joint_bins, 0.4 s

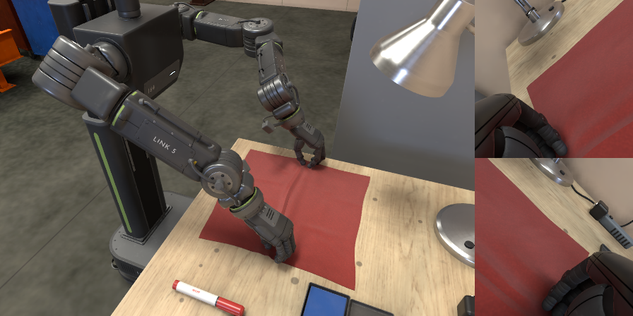R joints -52 136 18 83 113 -19 21, 615 -384 12, 0 0 -100, 100 3 0, 12, tips 12 28 104, 17 52 105, 3 52 105, -10 52 102, -23 55 91. L joints 90 -4 -97 64 58 -72 77, 611 -106 12, 0 0 -100, -100 -2 0, 6, tips 13 -31 103, 17 -48 104, 3 -51 104, -11 -51 102, -24 -52 91. Torso joints 662. Camera 721 -781 569, -32 71 -63, 92 39 -3

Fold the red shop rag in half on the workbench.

128 127 129 127 129 126 127 43 128 127 128 129 128 128 128 128 128 128 128 128 128 128 128 128 128 128 127 128 128 127 0 129 125 127 128 129 127 128 130 128 128 129 128 129 128 128 128
